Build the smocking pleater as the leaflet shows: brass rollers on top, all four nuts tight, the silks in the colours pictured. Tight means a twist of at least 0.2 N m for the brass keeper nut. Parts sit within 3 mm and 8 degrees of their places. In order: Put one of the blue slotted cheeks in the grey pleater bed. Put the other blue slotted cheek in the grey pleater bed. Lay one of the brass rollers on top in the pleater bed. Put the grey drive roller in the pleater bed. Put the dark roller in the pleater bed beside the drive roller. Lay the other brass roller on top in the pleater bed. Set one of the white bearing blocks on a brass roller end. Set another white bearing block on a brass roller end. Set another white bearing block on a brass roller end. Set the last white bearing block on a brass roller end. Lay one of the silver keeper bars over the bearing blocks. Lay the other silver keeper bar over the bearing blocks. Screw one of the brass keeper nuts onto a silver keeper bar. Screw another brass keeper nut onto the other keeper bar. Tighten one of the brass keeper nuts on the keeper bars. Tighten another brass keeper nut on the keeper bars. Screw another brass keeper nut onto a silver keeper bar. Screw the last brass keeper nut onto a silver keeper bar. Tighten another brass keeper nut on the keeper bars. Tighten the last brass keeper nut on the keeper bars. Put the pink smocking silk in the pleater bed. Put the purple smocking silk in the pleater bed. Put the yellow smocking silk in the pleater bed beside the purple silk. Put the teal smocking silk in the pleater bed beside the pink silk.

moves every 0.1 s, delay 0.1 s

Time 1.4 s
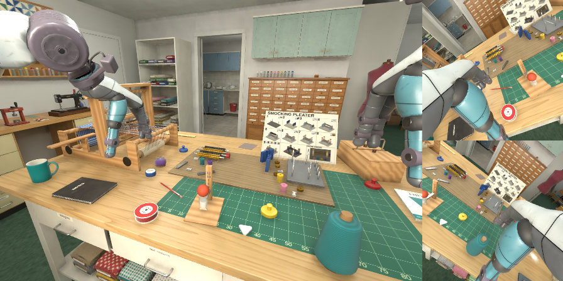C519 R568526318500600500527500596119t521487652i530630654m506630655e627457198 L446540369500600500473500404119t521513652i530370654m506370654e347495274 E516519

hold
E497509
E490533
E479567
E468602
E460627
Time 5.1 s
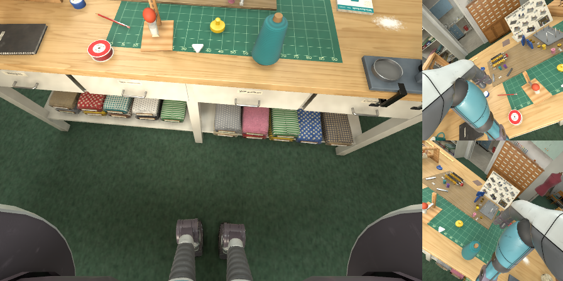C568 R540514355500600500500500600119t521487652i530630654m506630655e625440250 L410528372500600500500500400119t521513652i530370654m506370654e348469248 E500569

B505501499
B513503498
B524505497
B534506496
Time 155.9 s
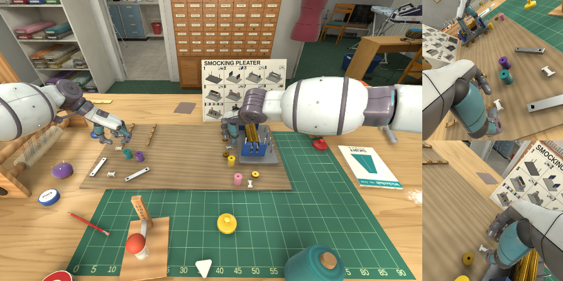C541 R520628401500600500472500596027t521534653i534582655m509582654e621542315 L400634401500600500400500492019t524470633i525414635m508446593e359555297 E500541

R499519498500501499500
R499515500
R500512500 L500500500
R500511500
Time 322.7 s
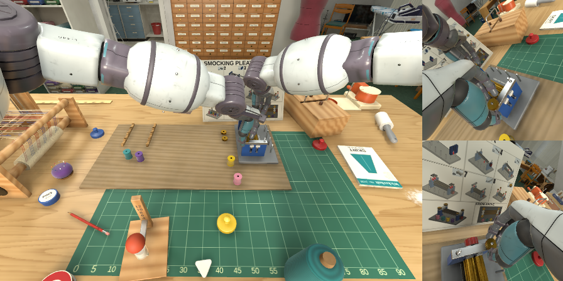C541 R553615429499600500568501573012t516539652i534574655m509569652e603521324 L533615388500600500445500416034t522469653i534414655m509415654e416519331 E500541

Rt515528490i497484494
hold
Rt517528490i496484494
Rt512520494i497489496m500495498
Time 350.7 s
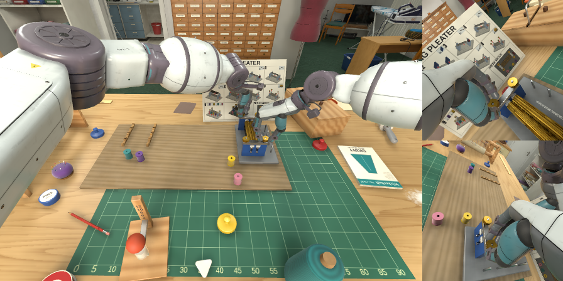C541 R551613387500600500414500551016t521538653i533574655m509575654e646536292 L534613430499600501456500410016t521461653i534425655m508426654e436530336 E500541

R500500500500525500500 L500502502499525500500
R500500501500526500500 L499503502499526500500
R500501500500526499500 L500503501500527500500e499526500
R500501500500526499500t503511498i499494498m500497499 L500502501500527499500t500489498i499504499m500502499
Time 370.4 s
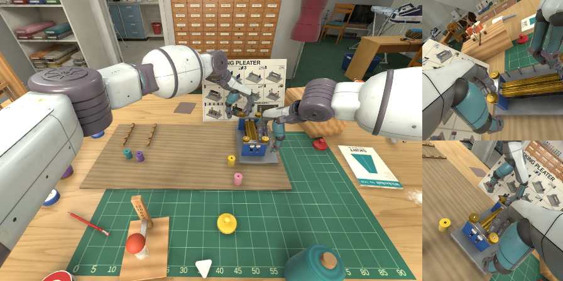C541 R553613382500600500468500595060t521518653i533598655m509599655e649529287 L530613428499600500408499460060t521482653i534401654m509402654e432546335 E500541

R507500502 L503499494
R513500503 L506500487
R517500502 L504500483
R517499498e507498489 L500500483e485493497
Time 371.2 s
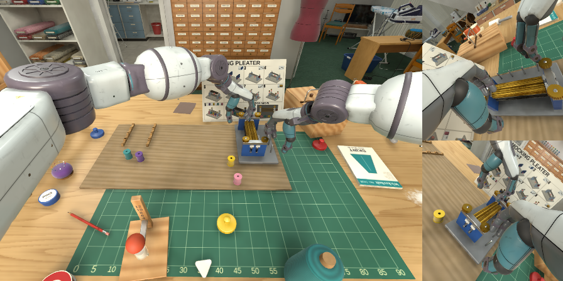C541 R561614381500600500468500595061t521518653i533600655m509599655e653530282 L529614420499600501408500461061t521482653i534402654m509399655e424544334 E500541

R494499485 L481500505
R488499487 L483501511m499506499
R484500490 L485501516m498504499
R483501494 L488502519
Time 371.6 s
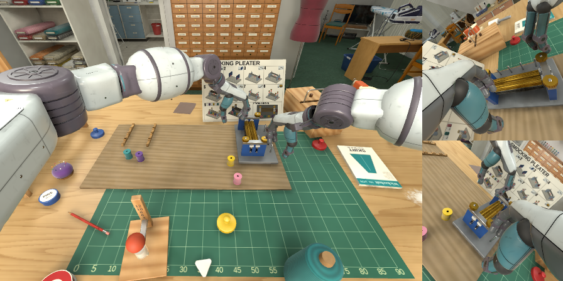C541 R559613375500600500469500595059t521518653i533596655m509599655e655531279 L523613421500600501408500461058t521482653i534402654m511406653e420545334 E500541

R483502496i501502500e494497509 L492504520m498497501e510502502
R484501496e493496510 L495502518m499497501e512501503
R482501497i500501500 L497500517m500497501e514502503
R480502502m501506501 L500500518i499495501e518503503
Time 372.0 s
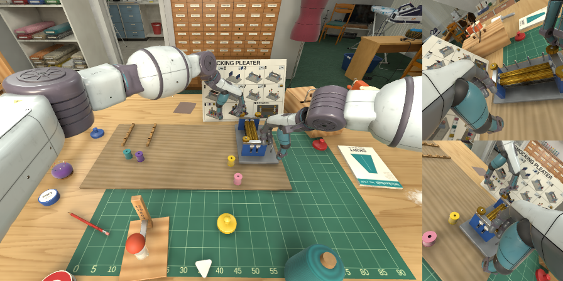C541 R553613372500600500469500595058t521518653i534597655m508594654e653530281 L520613427500600500408500461056t521482653i534407654m508404654e422546334 E500541

R482503509m501507501 L505502518i499493501e522503503
R487503514 L511503516i499493501m500499500e524502503
R495503517m501508502 L516503510i500491501
R501502517m500507502 L519501503i501495500
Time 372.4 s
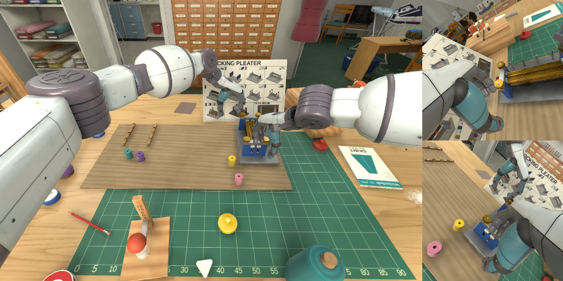C541 R547613375500600500468500595059t521518653i534598655m510597654e650529287 L522614433500600500408500461060t521482653i533402655m509402654e431548335 E500541

R507500516m500505501 L518499496
R511499513m499501500 L514498491i501501500
R513499510 L510499487i500503500
R515500508m499497499 L507500485
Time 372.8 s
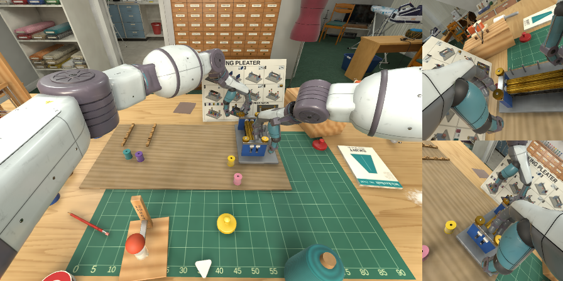C541 R549614380500600499468501595062t521518653i534598655m510603655e647529289 L528614432499600500408499461062t521482653i534398655m509402654e435548336 E500541

R516500506m500496499 L506501484i500502500
R517501505 L506501484e488494499
R517500502m500498500e506498491 L505500483e488493499
R517500498 L500499483e485494498
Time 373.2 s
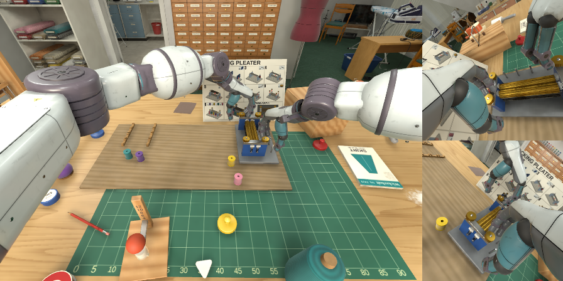C541 R556614383500600500468500595061t521518653i534599655m509599654e650529286 L531614425499600500408500460061t521482653i534401655m509400655e431546335 E500541

R515499492 L494499484e482496497
R511500487 L488500487m500504500e481497497
R506500485 L484500492
R501500484i500496499 L482500497m500507499
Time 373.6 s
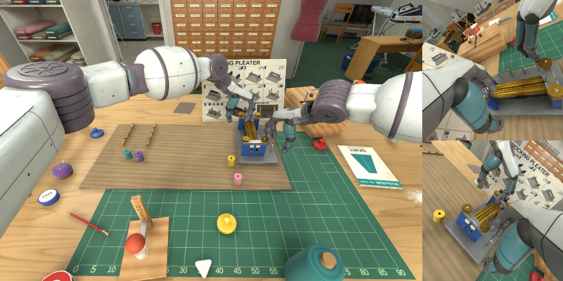C541 R562614380500600500469500595062t521518653i533601655m509599655e653529281 L529614419499600501408500461062t521482653i534401655m509398655e424544334 E500541

R494500484i500495499 L482500505
R488500487 L483500511m499507499
R484501491i501500500 L485501517m498504499
R483501494i501501501 L489503519m498500500
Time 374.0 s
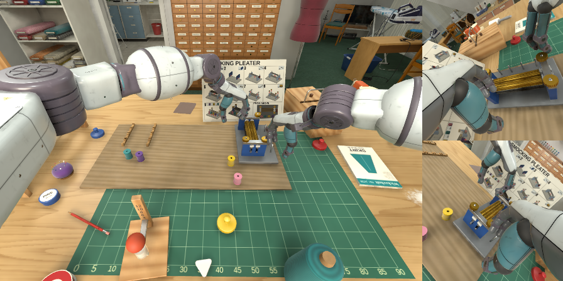C541 R559614375500600500469500595059t521518653i533595654m509599655e655530279 L523613421500600501408500461058t521482653i534401655m510406654e420544334 E500541

R484501495i501504501 L493503518m499497501
R484500495e493496510 L495500517m500496501
R481501497 L497499517i499498500m500496501
R480501502m502505501 L500500518i499495500
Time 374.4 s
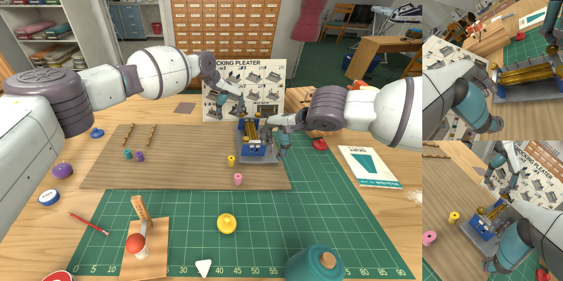C541 R553613372500600500469500595058t521518653i534598655m508594654e653530281 L519613428500600500408500461057t521482653i534406655m509403654e422547334 E500541

R483503509 L505503518i499494500e522501504
R487503514m501507501 L512503516i500493500e524499503
R494503516 L517501510
R501502517m500508502 L519500502i501495500
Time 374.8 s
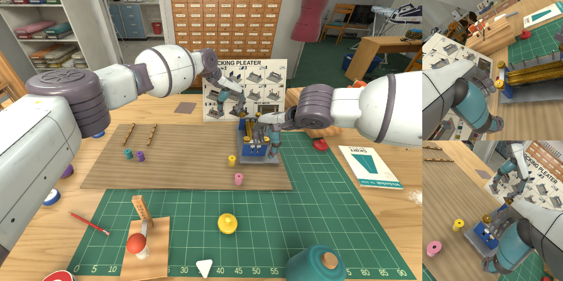C541 R547613375500600500468500595059t521518653i534598655m510596654e650529287 L522613433500600500408500461060t521482653i533401655m509402655e431547335 E500541

R508500516 L517500495i501501500
R512499514 L514499491
R514499510m499500500 L510500488
R514500507m499498499 L508500486i500502500
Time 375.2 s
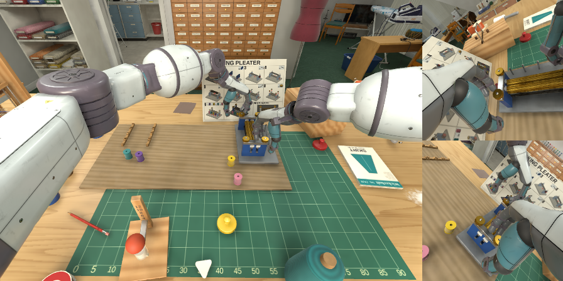C541 R550613381500600500468501595062t521518653i534598655m510603656e647529289 L528613431499600500408499460061t521482653i534400655m509402655e435547336 E500541

R510500503m499496499e504498495 L504500490
R504500501e500497499
Rm500497500
hold
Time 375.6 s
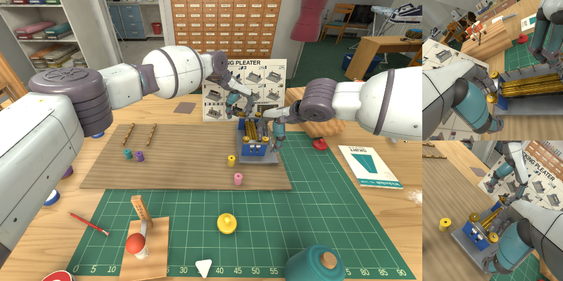C541 R553614382500600500468500595061t521518653i534599655m509599655e649529287 L530614428499600500408499460060t521482653i534401655m509402655e433547336 E500541

hold
hold
hold
L500499500
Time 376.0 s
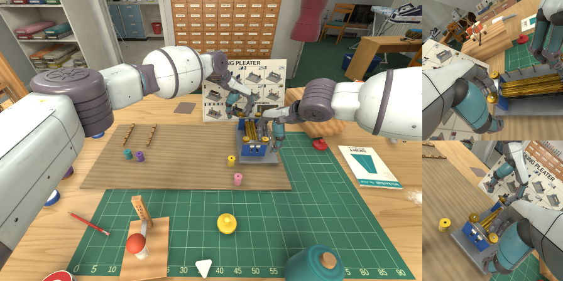C541 R553614382500600500468500595060t521518653i534599655m509598655e649529287 L530614428499600500408499460060t521482653i534401655m509402655e433547335 E500541

hold
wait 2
R499501503t500501500i500498500m500498500 L504501501500493500500t500498500i500502500m500502500
R498501507t500505500i500495500m500494500 L507501503500485500500t500495500i500505500m500506500e498487500
R497501509t500508500i500491500m500491500 L508501503500481500500t500491500i500508500m500509500e499481501
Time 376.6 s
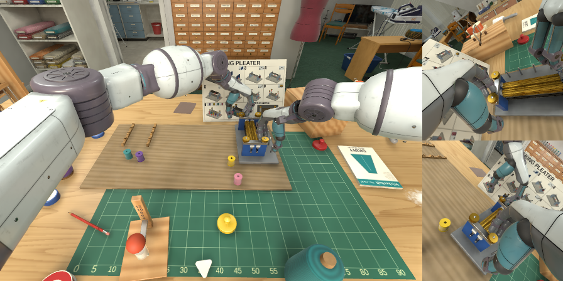C541 R553614383500600500468500595060t521518653i534598655m509598655e648529288 L530614429499600500409499458060t521482653i534402655m509402655e433546336 E500541

R497501508t500511500i500489500m500490500 L508500504501481500500t500489500i500510500m500511500e502480501
R497501507t500509500i500494500m500494500 L508501503501481500500t500496500i500505500m500506500e504480500
R497501507t500503500i500495500m500496500 L507500502501480500500t500497500i500505500m500504500e506478500
R499503504t500503500 L504500501500476500500i500501500e508474500
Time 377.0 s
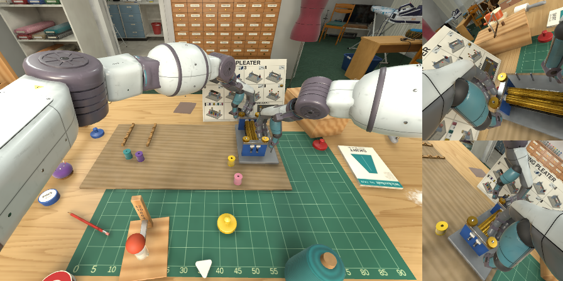C541 R552614386500600500468500595039t521528653i534587655m509587655e647529290 L534614430499600500424500435039t521472654i534412655m509413655e434539336 E500541

R500504501t500502499i499496499m500497499 L502500500500472500500t501491498i499505499m500505498e508478500
R501504500t500501500i499500500m500499500 L500499500501470500500t500498500i500502500m500501500e505489500
L501500499501466500500t500496499i500503500m500502499e507506501
Ri500501500m500501500 L501500500501461500500t499502501i500499501m501498501e514511502
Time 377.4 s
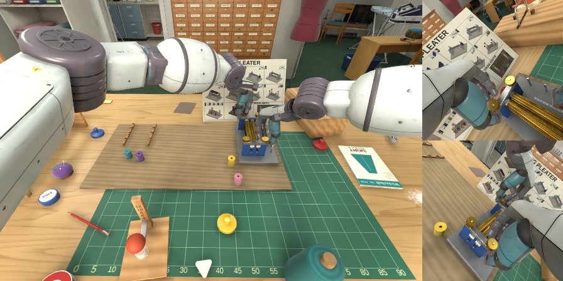C541 R551615387500600500468500595033t521531653i533584654m509584654e646529291 L534614430500600500452499412030t522467653i533416654m509417654e436531336 E500541

L501500501500456501500i500499500
Rt500501500 L500500501500453501500
R501499500 L502499500501451501500m500499500e550499500
L501500499501451502500
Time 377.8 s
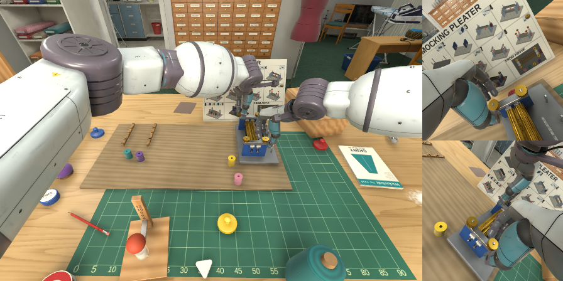C541 R552615387500600500468500595035t521530653i533585654m509585654e646529291 L535614430501600499509499400034t521469654i534415655m509415655e445534336 E500541

L501502499500458502500e551522496
L500504499500472502500e535529496
L499507499499484502500e521525496
L499504499500491501500e513516498
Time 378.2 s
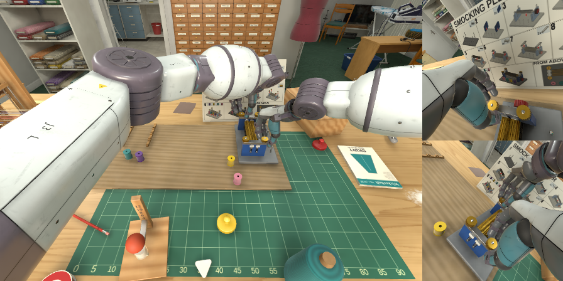C541 R551615387500600500468500595034t521531653i533585654m509585654e645529291 L535614431501600501561500420034t521469654i534415654m509415655e462540336 E500541

L500502499500495501500e508509499
hold
hold
L500500500
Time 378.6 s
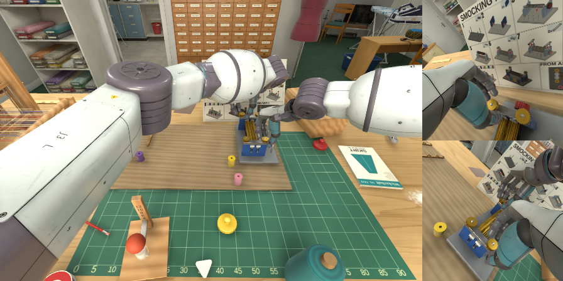C541 R552615387500600500468500595034t521531653i533585654m509585654e646529291 L535615430500600500567500426034t521469654i534415654m509414655e466544335 E500541

Rt500503500i500498500m500497500 Lt500495500i500503500m500504500
Rt500505500i500496500m500495500 Lt500494500i500505500m500505500
Lt500494500m500505500
Rt500504500i500496500m500495500 Lt500498500i500505500m500505500
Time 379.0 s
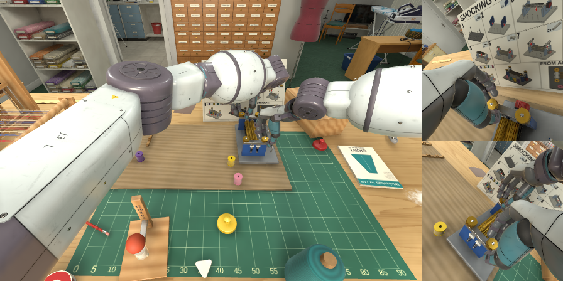C541 R552615387500600500468500595029t521533653i533583654m509583654e646529291 L535615430499600500567501426028t521466654i534417655m509418655e466544335 E500541

Rt500504500i500496500m500495500 Lt500500499i500505500m500505500
Rt500504500i500496500m500495500 Li500505500m500505500
Rt500499500i500496500m500495500 Li500505500m500506500
Ri500496500m500499500 Li500505500m500500499
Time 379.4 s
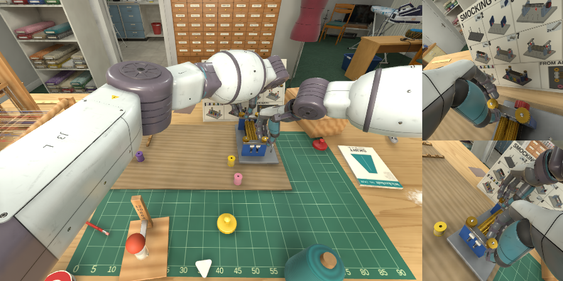C541 R552615387500600500468500595020t522537653i533578654m509577654e646529291 L535615430499600500567501426021t521465653i534423655m509423655e466544335 E500541

R500500500500505500500t501511497i500497499m500496498 L500500500500505500500i500505500m500499499e491504501
R500500499500515500500t502523493i499493497m499492496 L500500499500515500500t501494499i499502499m499504498e477509503
R499500499500523500500t502524493i499492497m499492496 L499500499499523500500t502484496i499506497m499510497
R499499501501525500500t502521494i498491497 L499500500500526499500t502475493i498510496m499515495
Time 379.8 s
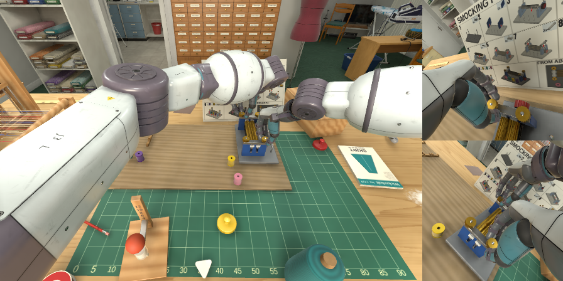C541 R551615387500600499477500597016t522539653i534577654m509574654e645530292 L534615430499600500561501421019t521465653i534427655m509423654e462546335 E500541

R499499502501526499500t504522492i498489496m500491496e487500515 L499500500500526499500t501473491i498513495m499515494
R500499501500526499500t505525491i497488496m500490496 L500499500500526499500t500473491
R500499502500526499500t506526491 L500500501499526499500i497513496m499514494
R500499502500526499500e482499518 L500500501500526499500i497513495e472499500
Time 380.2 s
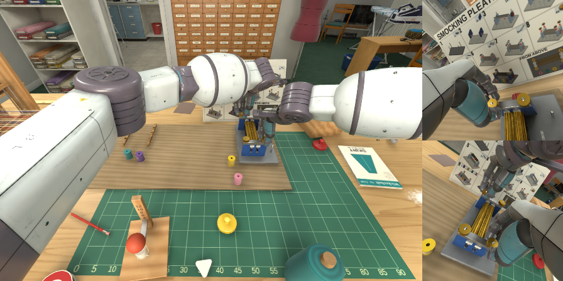C541 R552616387500600500512500599014t520540652i534576654m509574653e641531297 L535615430499600500529501404014t524462653i534427654m508427654e450547336 E500541

R500502502500526499500t504524491i498490497m500490496 L500502502500526499500t501476491i497511496m500511495
R501502503500526499500i498489496 L500501502500526499500i498512496
R501502503499526499500t503524491e479499520 L500501501499526499500
R501502502499526499500 L501501501499526500500m500510496
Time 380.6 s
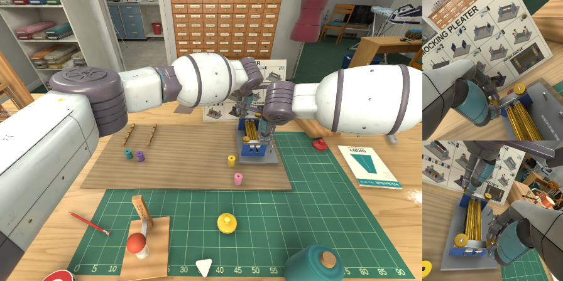C541 R551615387499600501546500589008t521544652i533574653m509571653e635531304 L535615430499600500494500400007t524458652i533429654m508432653e440547337 E500541

R501502501499521499500i498491497 L501502502500521500500e488503499
R500503501500511499500t506529490i498489497m499487495 L501502502500511499500t500475491i497516494m500510496
L502502501
R500504502 Lt497476491i497516494m500508496
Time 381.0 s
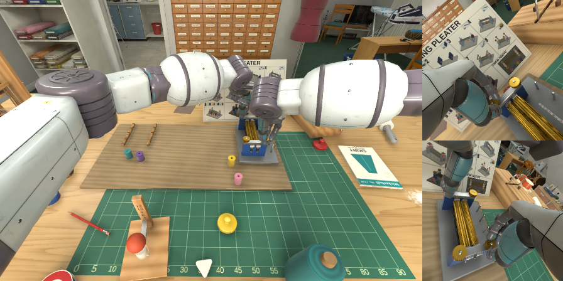C541 R552614387500600501568499573015t518539653i534574654m509575654e629531309 L535614430499600501467501406007t526459652i534428655m508433653e435548336 E500541

R500504502499500500500 Lt497477492i497515494
Rt508524491i497487495 Lt497478493m500507497
Rt506518493i498491497 Lt501479494i497512496m500509496
Rt505517493 Lt501485495i498509497m500508496
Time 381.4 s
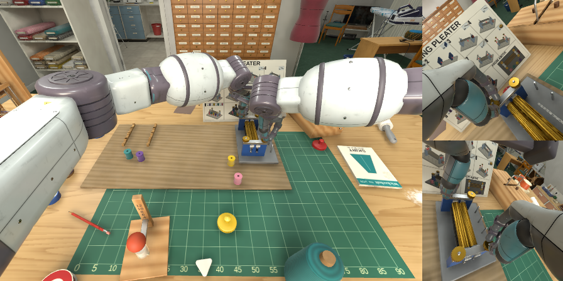C541 R552613387500600501569499572000t519552650i534570653m508566651e629530310 L534614431500600501467501406006t522457652i534430654m509431654e434548337 E500541

Rt505508497i498497499m501500499 Lt501494498i499503499m500503499
Rt503491502i500507501m501511502 Lt500499499i500500499m499500500
Rt502479504i500513502m501517503 Li499500500
R499511502t503477504i501515502m501518503 Lt500499499i499500499m500500499
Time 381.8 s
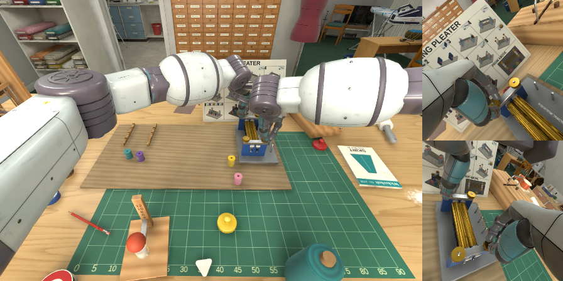C541 R552612387501600501569499573000t519552650i533570653m508569651e629530310 L534614431500600501467501406011t523460653i535428655m508430654e434548337 E500541

Rt504475504i500515502m501510501 Li499500499m501499499
Rt504482502i500506500 L501503501t500501500i500497500m501497500
Rt501496500i500501500 Lt500505500i500490500m501490500
Rt500503500 Lt500509500i501484501m500485500
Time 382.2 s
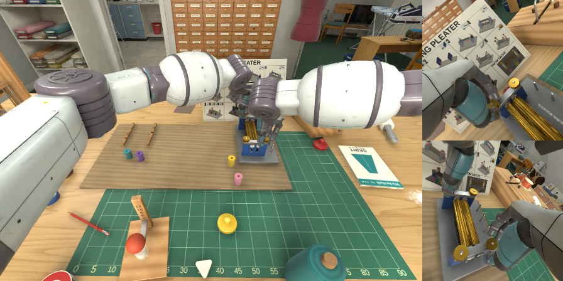C541 R552615386500600500569500573039t522527653i534587655m509585654e628531309 L535614430500600500466500406014t522462652i534428654m509428654e434548335 E500541

Rt499505500 Lt500511501i500488501m500484500
Rt499504500i500499500 Lt500506500i499496500m500492500
Lt500501501m500500501
R500501500500499500500 L500500500500499500500t500497500
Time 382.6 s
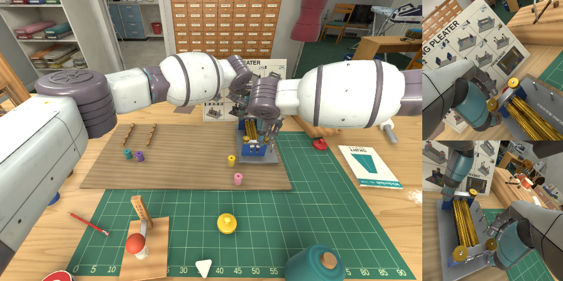C541 R552615387500600500569500573035t522530653i534586655m510585654e628531309 L535615430500600500467500406040t522473653i534413655m509411654e434548336 E500541

R500499500500493500500 L500499500500493500500
R500497500500484500500 L500497500500485500500m500501500
R501497500500474501500e521495481 L500497500500474500500
R501499499500466501500 L501499499500466501500
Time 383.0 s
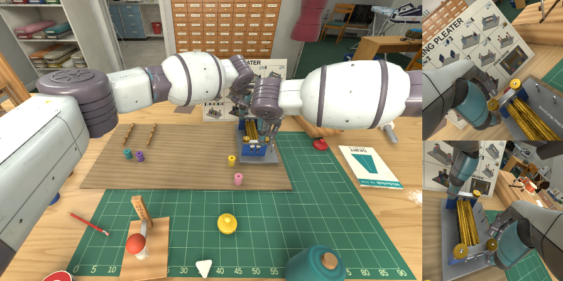C541 R552614387501600500561500579034t521531653i534585655m510585654e631530307 L535614430500600500476500403035t522470653i534415654m509414655e436547336 E500541

R501499499500461501500 L502500499500461501500e536494501
R501501499500460501500 L501501500500460501500
R502500501500461501500e524499474 L500500501501460501500
R501501501500462501500 L501502500500462501500
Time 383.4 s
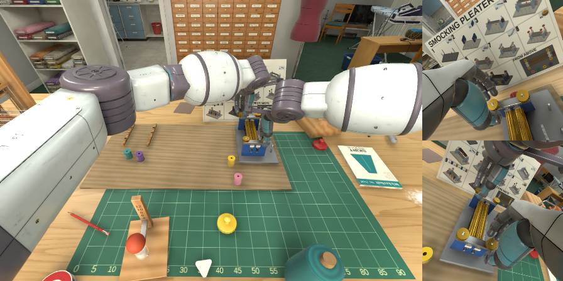C541 R551614387501600499522500598034t521531653i534585655m510585654e640530298 L535614430501600500519500402035t522470653i534415654m509414655e447546336 E500541

R500502501501471502500 L501503500500471502500e541513495
R500504500500481502500 L500505499500481502500
R500504499500489501500 L499506499500489502500
R500500500500494501500 L499501500500494501500
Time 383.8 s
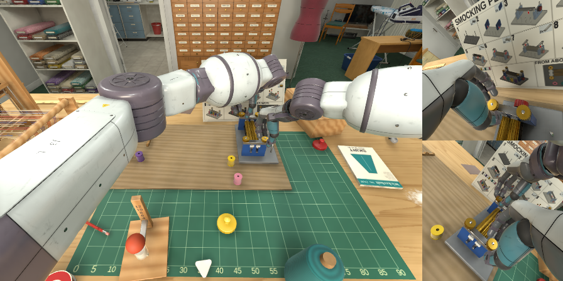C541 R551615387501600500474500597034t521531653i534585655m510585654e645530292 L535615430501600500562500422035t522470653i534415654m509414655e462550335 E500541

R500500500500497501500 L500499500500497501500
hold
hold
R500500500t500502500i500498500m499499500 L500501500500500500500m500502499
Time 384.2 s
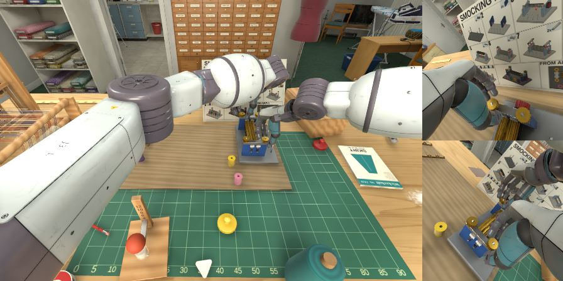C541 R551615387500600500468500595034t521531653i534585655m510585654e646530291 L535615430499600500567500426035t522470653i534415654m509414655e466550335 E500541

Rt500505500i500495500m499496500 Lt499496500i500504500m500506499
Rt500505500i500495500 Lm500505500
Rt500505500i500495500m500496500 Lt500496500m500504500
Rt500505500i500495500m500496500 Lt500496500i500504500m500504500
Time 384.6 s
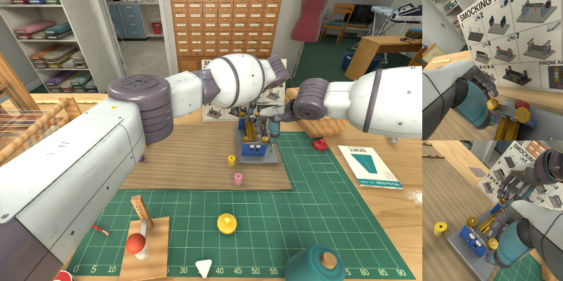C541 R551615387500600500468500595027t522535653i534581655m509582654e646530291 L535615430499600500567501426028t521467653i534418654m509419654e466550335 E500541

Rt500504500i500495500m500496500 Lm500505500
Rt500505500i500499500m500496500 Lt500497500i500504500
Rt500499500m500496501 Lt500501500i500504500m500504500
R500501500500502500500m500496500 L500501500500501500500i500504500m500499500
